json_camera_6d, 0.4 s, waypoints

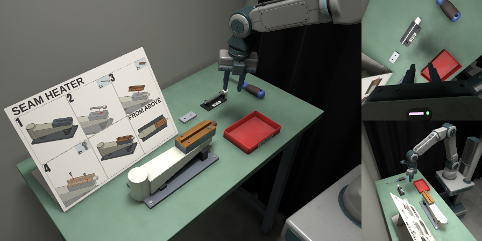R 165 -108 1020, -4 71 71, 100 7 -2, 34. Camera 730, -1 -76 -66
{"arm": {"position": [0.165, -0.108, 1.020], "rotation": [0.064, -0.704, 0.707, 0.997, 0.075, -0.016], "gripper": 0.034}}

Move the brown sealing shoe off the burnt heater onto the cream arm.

{"arm": {"position": [0.096, -0.058, 0.935], "rotation": [0.491, -0.584, 0.646, 0.871, 0.343, -0.352], "gripper": 0.034}}
